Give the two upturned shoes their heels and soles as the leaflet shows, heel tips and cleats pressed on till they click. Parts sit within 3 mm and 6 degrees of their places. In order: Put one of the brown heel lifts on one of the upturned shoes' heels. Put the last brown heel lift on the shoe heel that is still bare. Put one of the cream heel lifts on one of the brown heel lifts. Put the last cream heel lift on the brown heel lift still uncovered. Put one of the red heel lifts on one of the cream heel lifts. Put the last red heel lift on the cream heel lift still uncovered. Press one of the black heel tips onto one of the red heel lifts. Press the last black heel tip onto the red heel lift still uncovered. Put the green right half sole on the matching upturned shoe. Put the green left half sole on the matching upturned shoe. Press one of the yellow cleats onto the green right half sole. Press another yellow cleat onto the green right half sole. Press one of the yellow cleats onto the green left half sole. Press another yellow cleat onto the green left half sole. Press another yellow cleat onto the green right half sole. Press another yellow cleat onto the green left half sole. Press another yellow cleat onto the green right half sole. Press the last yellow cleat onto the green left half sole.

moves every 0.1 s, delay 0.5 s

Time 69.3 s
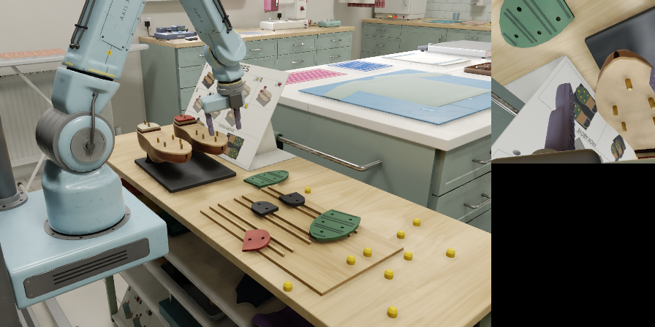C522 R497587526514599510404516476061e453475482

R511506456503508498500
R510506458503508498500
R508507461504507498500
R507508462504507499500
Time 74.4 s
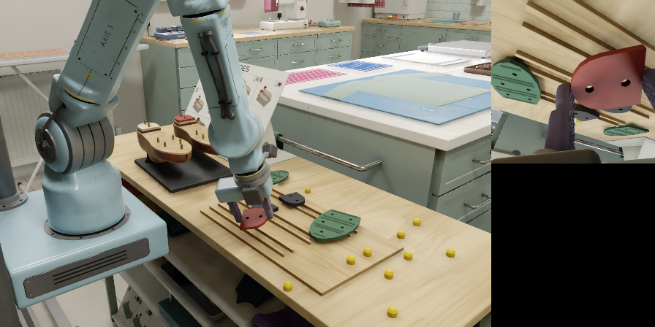C522 R511608449529593522406524522054e470484421

R492482544493482498500
R490485545492479498500
R488486544492477498500e484491537
R486487545492476499500e484493530
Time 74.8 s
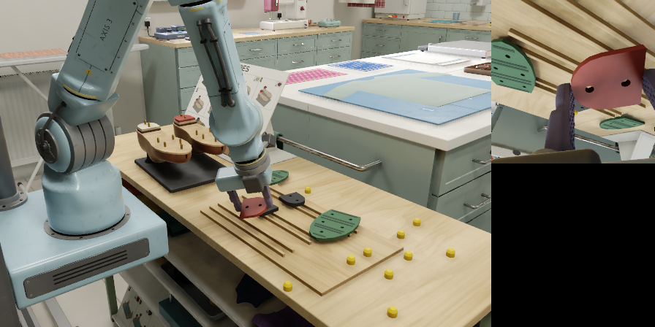C522 R511601458529593522405525516054e466478433

R484488546492476499500e484495529
R481489548492475499500e485496527
R479489548492474499500e487497524
R476491547492474499500e491499520
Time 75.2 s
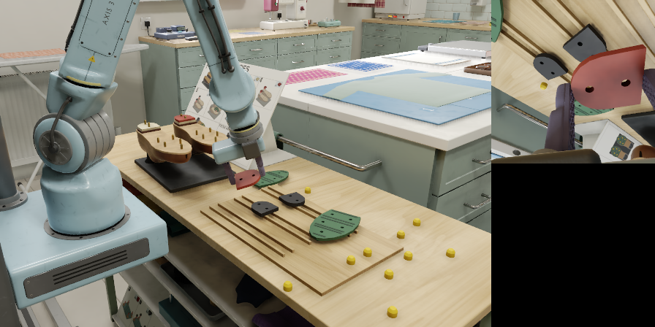C522 R507593478525595519405528485054e459472452

R474492546493475499500
R472493545493474500500
R471494544493474501500
R469495544493474501500
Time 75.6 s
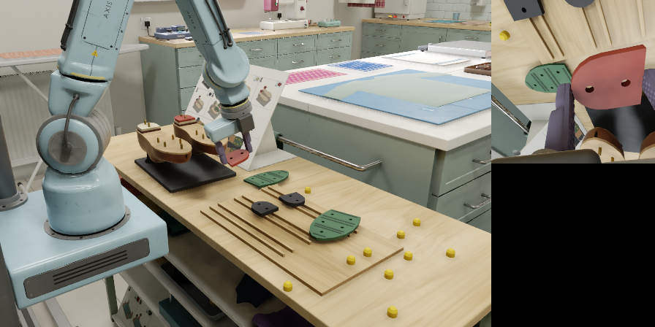C522 R499588499520597515418525448054e452470464

R466495543494473501500
R465496541495473501500
R464497538495474501500
R461497538495474501500
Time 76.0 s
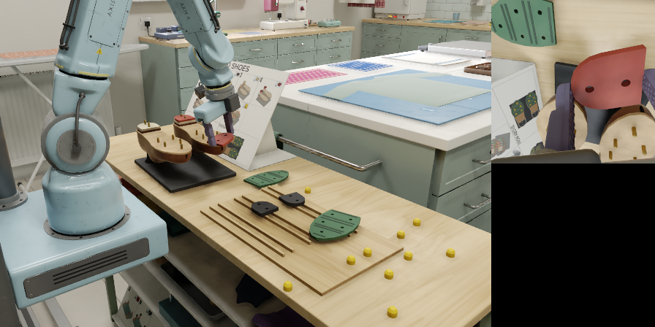C522 R487584519516598511445518418054e450471472

R459498536495474502500e506510523
R458500535495473502500
R458501533496473502500
R456502530496475503500
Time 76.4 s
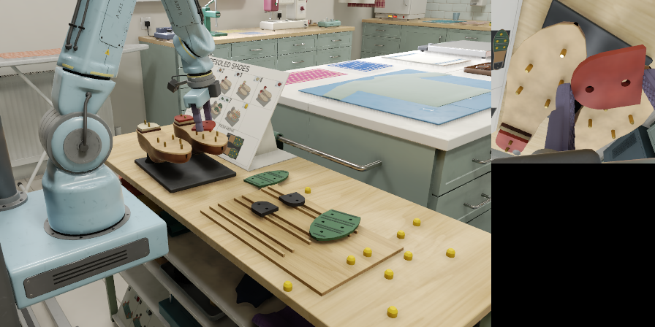C522 R472582538511599507483509402054e450473481

R455505529497478503500
R455508527498482502500
R457510523499489501500e493515529
R464512518500494501500
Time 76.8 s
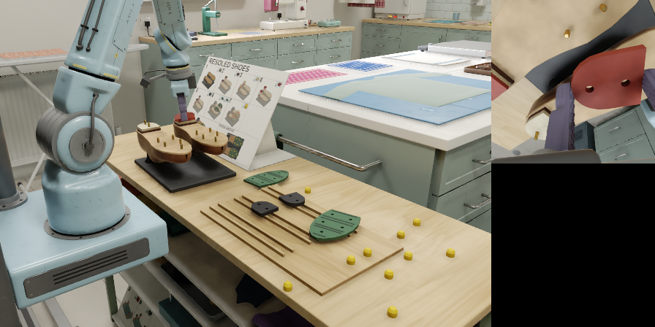C522 R453582554506600503524501403054e451478492

R475512512
R486507506
R496502502500500500500
R500501500
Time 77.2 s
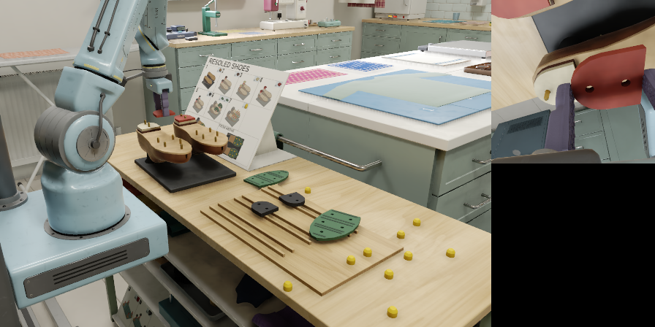C522 R433584566503600500552498415054e449484506

hold
hold
R501501500
R502503501500499501500
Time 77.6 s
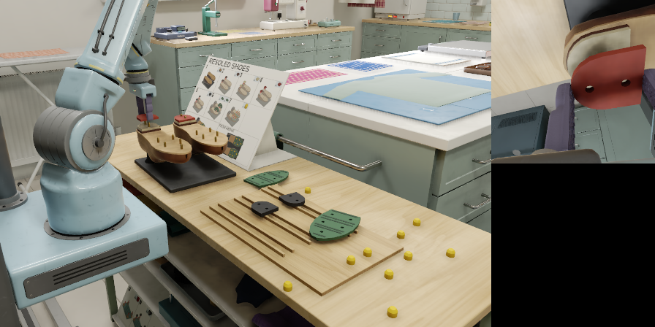C522 R423589571502600500555499416054e447487511

R502505501
R501506500
R500507500
R500507500
R500508500
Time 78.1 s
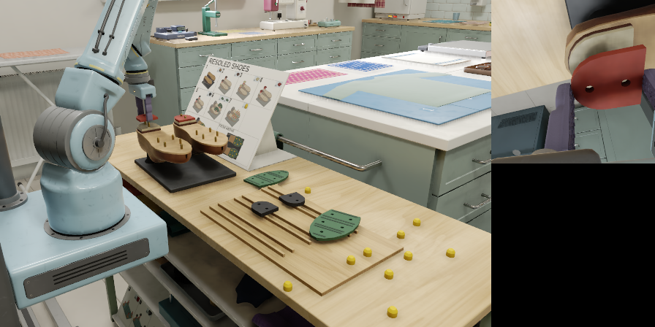C522 R424589571502600499555498417054e448488511

R500507500
R500504500
hold
hold
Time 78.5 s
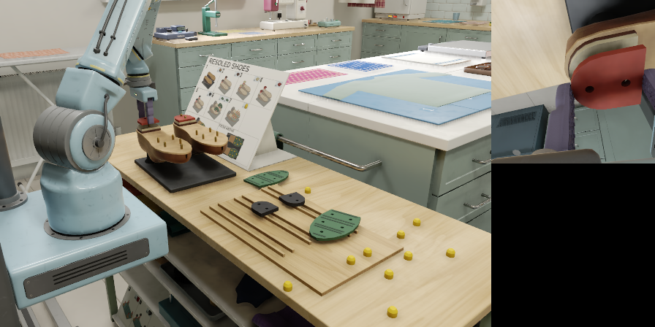C522 R424592571501600499556499417054e448489513

R500501500500500500515
R500501500500500500507
hold
hold
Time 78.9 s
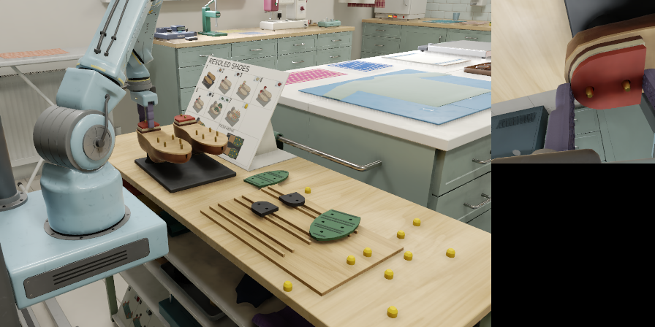C522 R424594571501600499556499417054e448490514

R500500500
R500498501
R500494500
R501487499
R507482492
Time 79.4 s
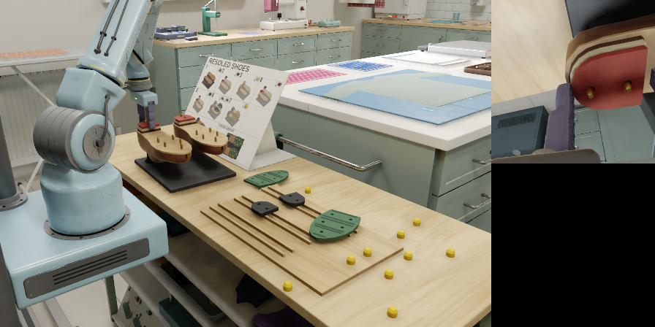C522 R424594571501600500556499417061e448490514

R517480482
R528484470
R533487465e512483464
R533493464
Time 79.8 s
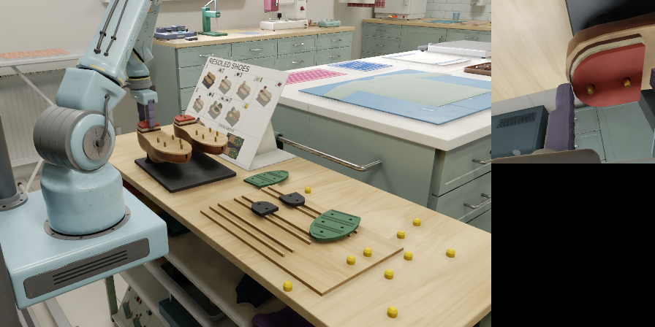C522 R424591571501600499556499417061e448488512

R535497463500499500500
R534499462
R534501463
R534503463499499500500
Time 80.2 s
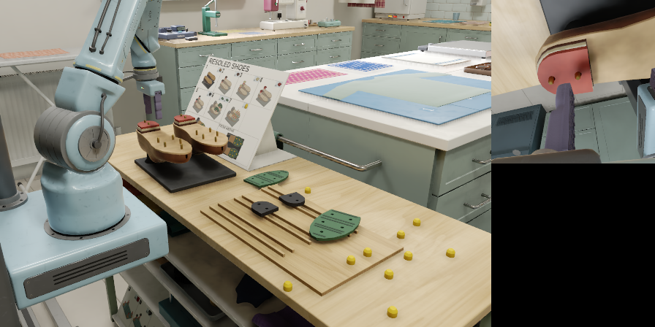C522 R435584560501600500556499417061e451481499

R534505463e508495473
R535506463500499500500
R535507462
R534509463500499500500
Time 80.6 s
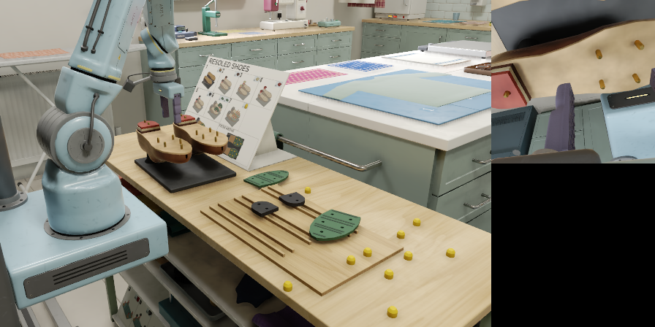C522 R450583543501600500557499418061e454475484

R534510464
R533512465
R532514465500499500500
R533515465e521507481
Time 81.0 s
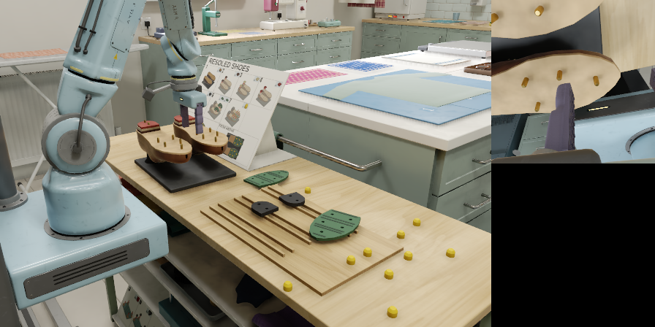C522 R466586527501600500558500418061e457474473

R533517464
R531520466500499500500
R531524468
R529526471
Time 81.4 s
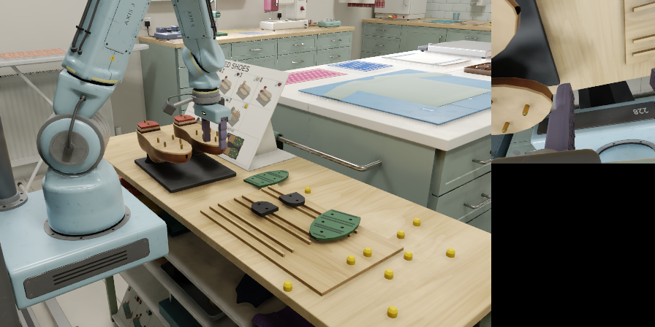C522 R481591511501600500559500419061e462475465

R524528474
R518526481500500500500
R512520488
R506512495
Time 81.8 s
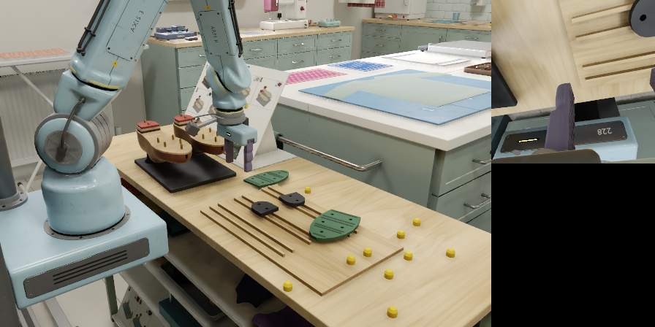C522 R495601495500600501560500420061e473480457

R502505498
hold
hold
hold
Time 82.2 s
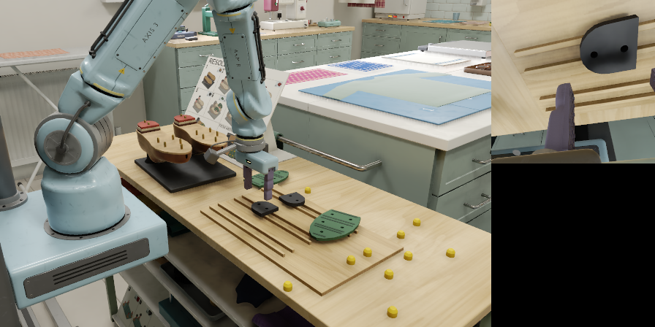C522 R503612486500600501560501420061e483487456

R503504503499499500500
R505509506
R504511505
R501510501
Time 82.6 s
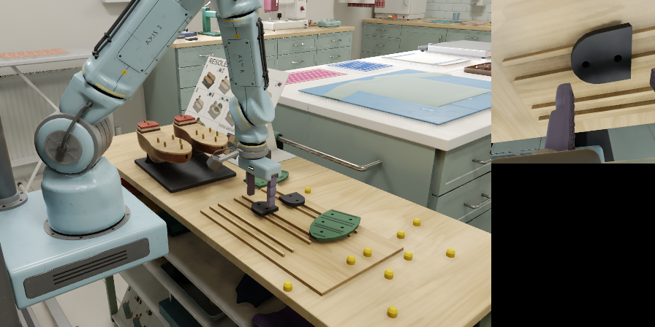C522 R504613486500600500560500420061e484488456

R500509500
R500507501
R500504500
hold
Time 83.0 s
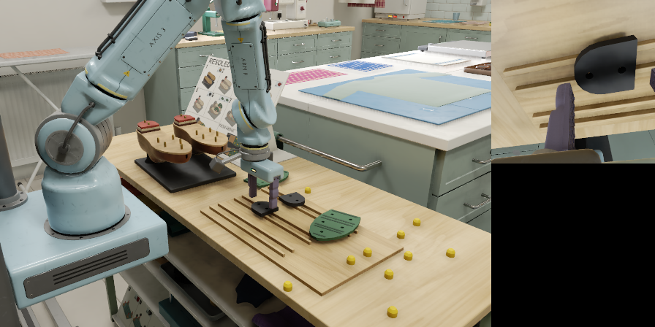C522 R505616488500600499561500421061e487490459

hold
hold
R500500500500500500460
R500500500500500500460
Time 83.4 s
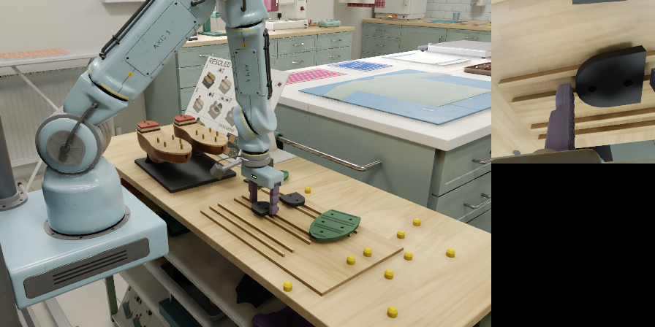C522 R505619488500600499561499421061e489492462

R500500500500500500460
R500500500500500500460
R500500500500500500490
R500500500500500500490
R500498500500500500490
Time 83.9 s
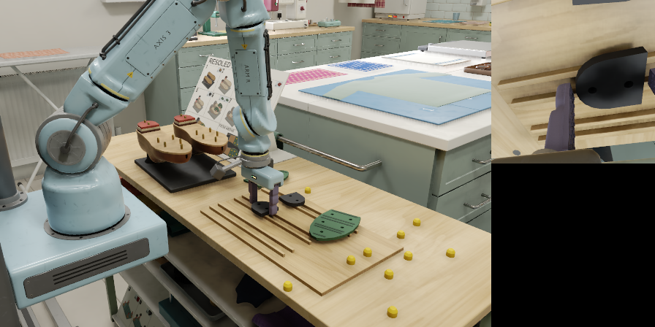C522 R505619488500600499561499421053e489492462

R500494500
R499488501
R497480502
R495478504e486488485
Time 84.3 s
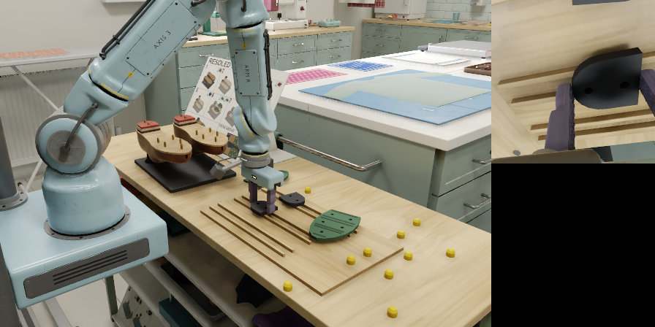C522 R505619488500600499561499421051e489492462

R495481505e488490488
R497488504e492493494
R498494502e497497498
Re500499500
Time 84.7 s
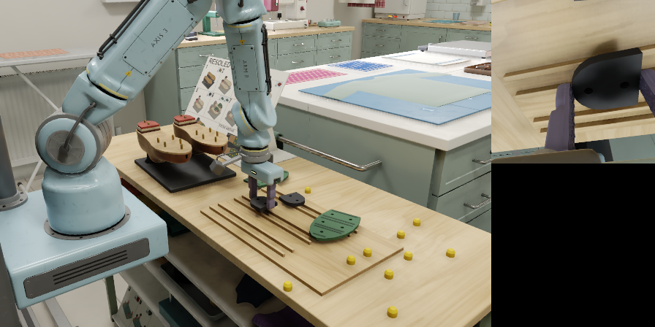C522 R505614488500600499561499421051e485489459

hold
hold
R496495504
R491488510
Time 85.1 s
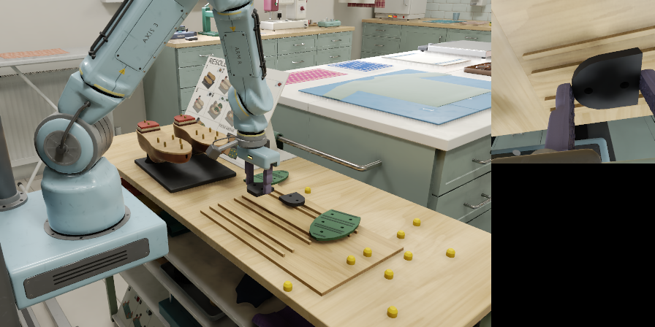C522 R503608490500600500561499421051e481485456

R483481518
R476477525
R471478530
R468480532500501500500
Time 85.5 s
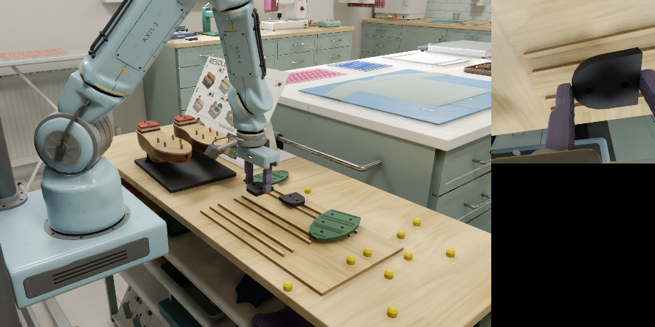C522 R503607490500600500561500421051e481485456

R467481534
R466482535500501501500
R467485535500502501500e485495514
R466486535e487497515
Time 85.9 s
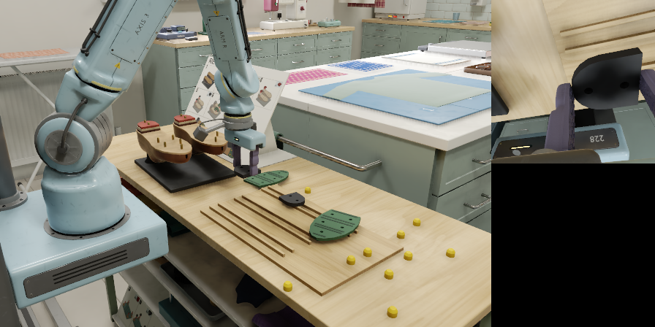C522 R493598501500600500561499421051e471479460

R466488535500501500500
R466488537
R465490537500501501500
R465491536
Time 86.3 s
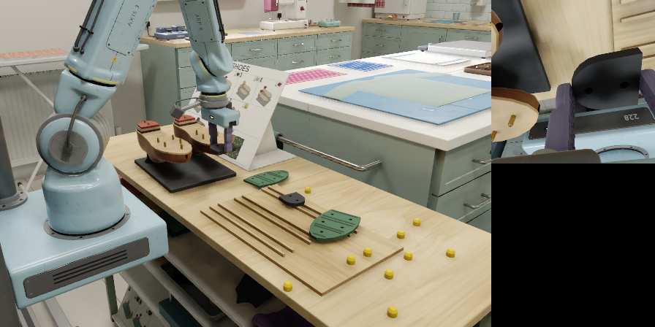C522 R478590516500600499559499419051e462475468

R465492537500501500500
R465494537500501500500
R464496537500501500500e497509527
R466498536501501500500
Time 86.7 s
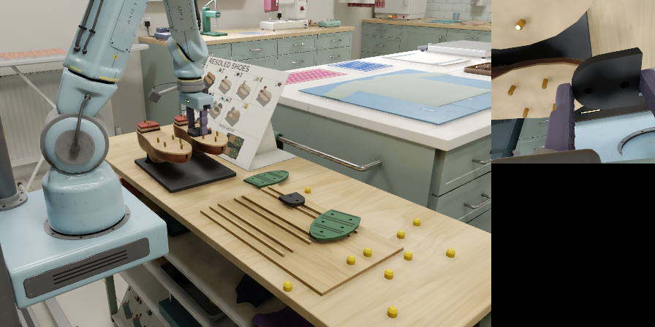C522 R462585532500600499558499418051e457474476

R465501537501501501500
R465504536500501500500
R468508534500501500500
R472512530
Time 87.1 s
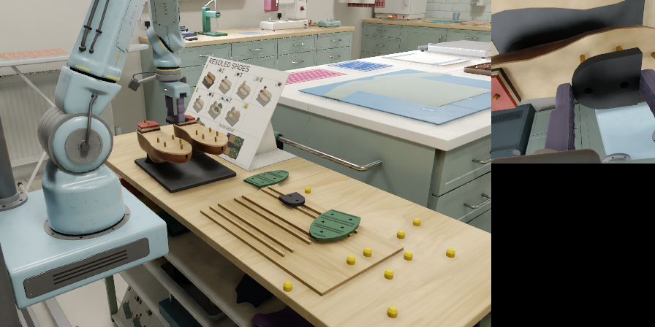C522 R446582549500600499556499417051e454477488

R480513521
R488512513
R495506505
R499502501
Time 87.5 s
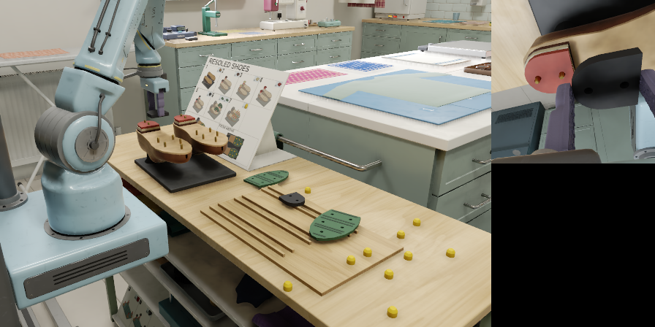C522 R431584565500600499555499416051e450483503

hold
R500500500
hold
R500501500
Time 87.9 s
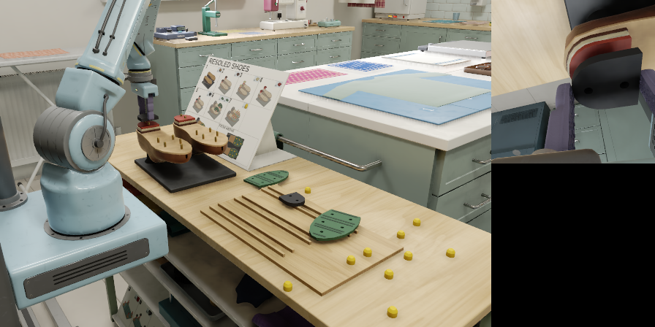C522 R425588571499600499555500416051e448487511

R500503500501500500500
R500504499
R500504499
R500507500501500501500
R500510500e506505504
R500511500501500501500
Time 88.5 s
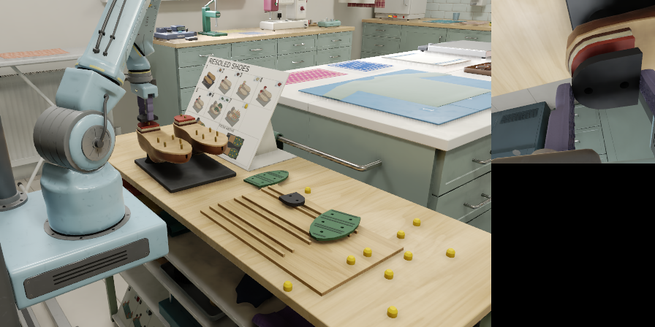C522 R425589571499600499555500416051e448488511

R500514500502500502500
hold
hold
R500504500500500500500
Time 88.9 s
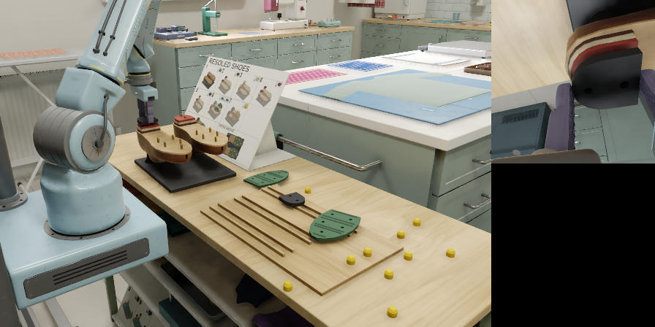C522 R424591571499600501555501416051e449488512

R500498500499500500500
R500497500499500500500
hold
R500496500
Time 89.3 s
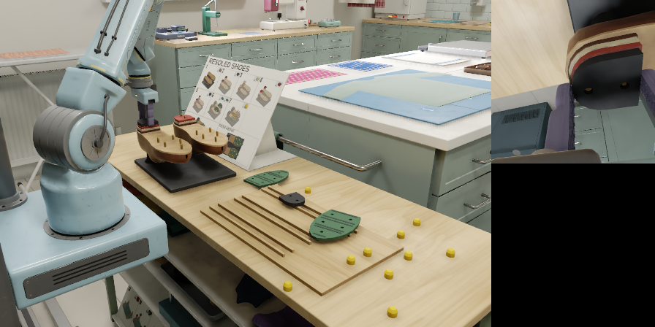C522 R424592571499600501555502416051e450489512

hold
hold
R500497500499500499515
R500497500499500499508
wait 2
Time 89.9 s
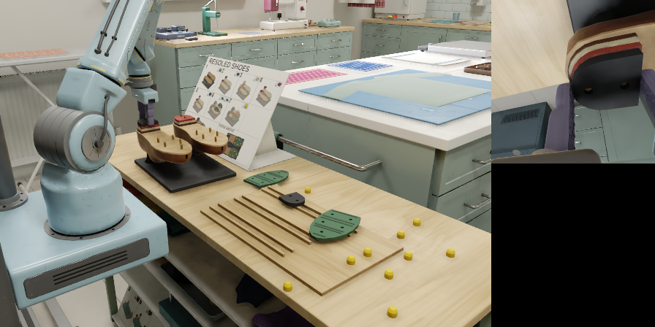C522 R424592571498600501555502416051e450489512

R500500500
R499498501
R500494501
R501489499
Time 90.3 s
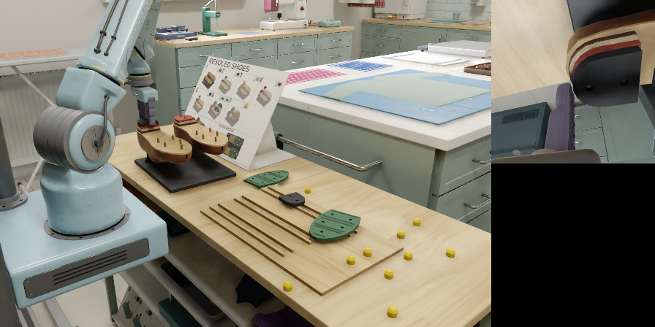C522 R424591571499600500555501416060e449488512

R508487493
R519489485
R530492478
R537495472500501500500
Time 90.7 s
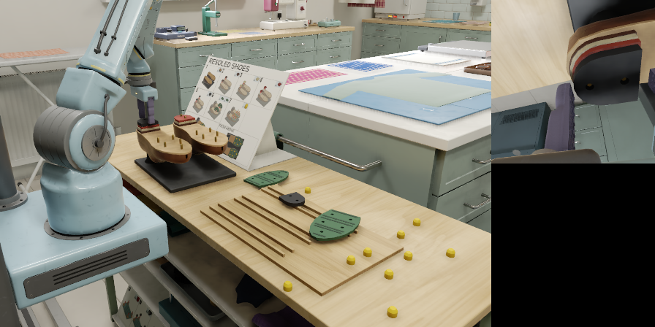C522 R424590571499600500555500416060e449488511

R541497468e516489469
R543499467500501500500
R544502468
R542503468500501500500
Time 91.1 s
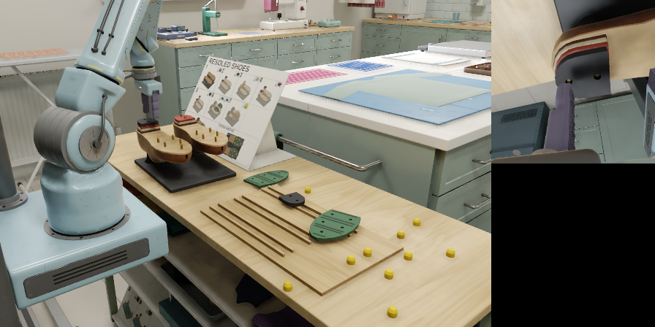C522 R432585565499600500555501416060e451483503

R542504468499502500500
R543504467
R543506468500502500500e515500476
R542507468e516502477
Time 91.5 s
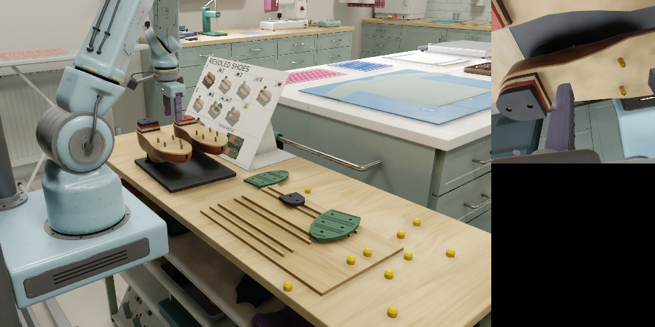C522 R451584551499600501554501416060e457479489

R542508468e515503479
R542510468500501499500e516504481
R543511468500502499500e518506482
R541512470e519508483
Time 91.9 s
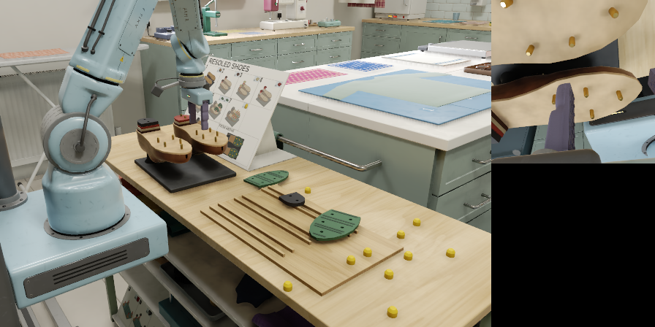C522 R470586537499600500552501414060e463478478

R542514469499502500500e520511483
R541516470e521513484
R541519470500501500500e523514484
R539522471500501499500e525516485
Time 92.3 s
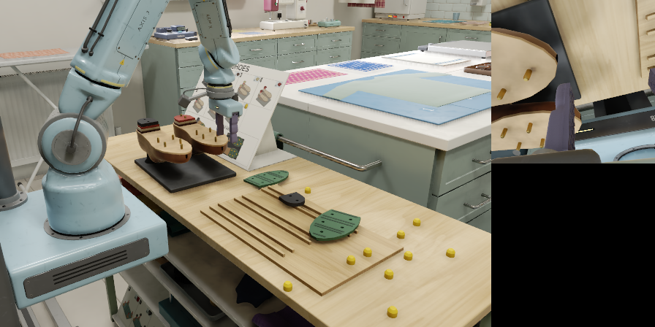C522 R489590522500600501550501413060e470479469

R536526473500502499500e525519487
R532529476
R525527482
R516521489
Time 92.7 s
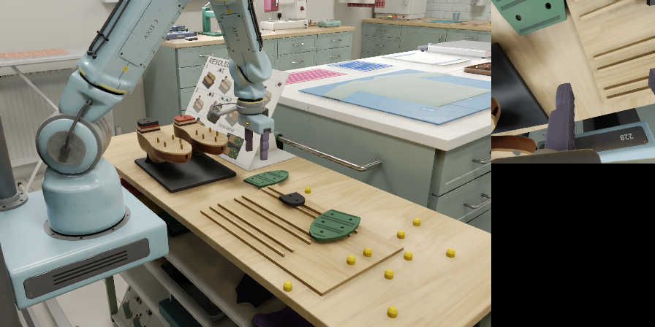C522 R507598509499600500549500413060e480485462

R508513494
hold
hold
hold
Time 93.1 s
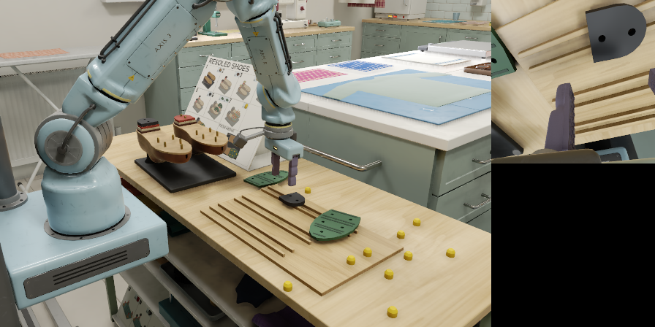C522 R521610498500600500547500412060e491494457

hold
R503505503500499500500
R506509505500498500500
R505511504
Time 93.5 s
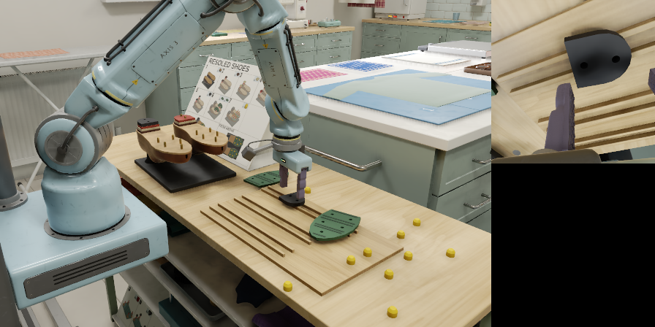C522 R523613497500600500547500412060e493496457

R501510501
R500509500
R500507500
R500504500
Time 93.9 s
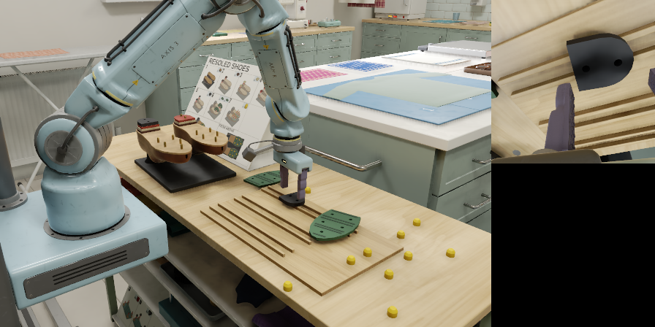C522 R525615498500600500548500412060e495498458

hold
hold
R500500500500500500460
R500500500500500500460
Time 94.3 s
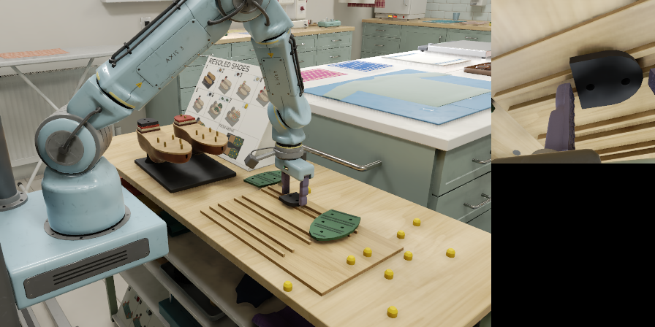C522 R525619498500600500549500413060e497501460

R500500500500500500460
R500500500500500500490
R500499500500500500490
R500496500500500500490
R500491500
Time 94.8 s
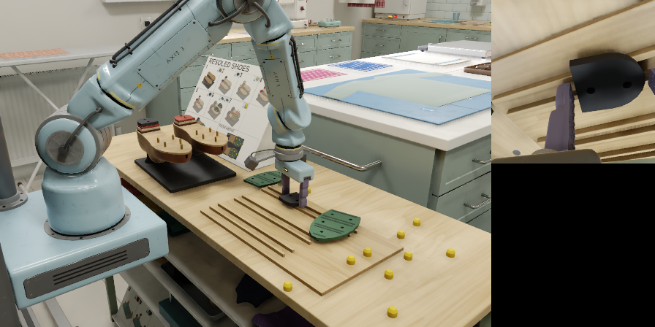C522 R525620498500600500549500413054e497501460

R498484502
R496478504
R496479505
R496483505
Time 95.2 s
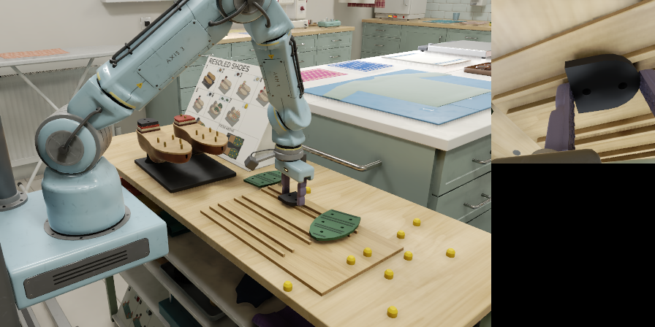C522 R525619498500600500549500413051e497501460

R498491503
hold
hold
hold
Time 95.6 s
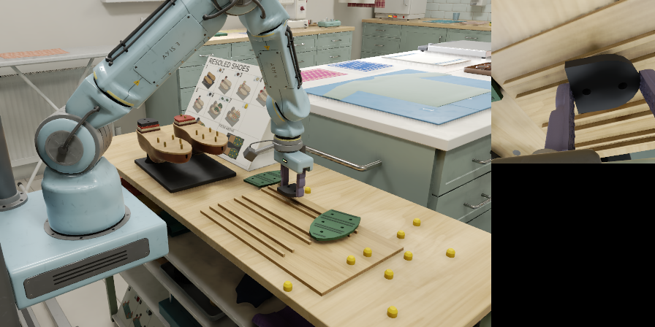C522 R524611499500600500548500413051e492495459

R494495506500498500500
R488490513500495500500
R481485521500486500500e492492504
R477483525500476500500
